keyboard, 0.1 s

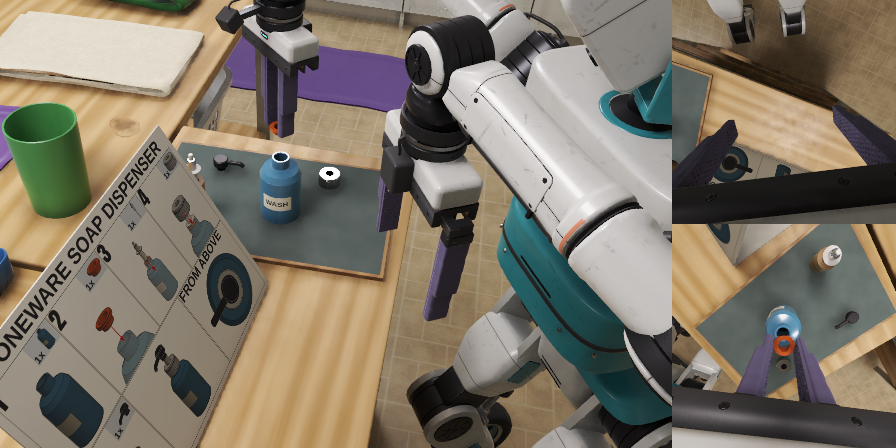R -52 616 872, 0 100 0, -58 0 82, 27. L 115 557 532, 0 100 0, 31 0 -95, 128. Base. Camera 810, 4 69 73, 100 -6 0

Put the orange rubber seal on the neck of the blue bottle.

R> d1 f6 x5
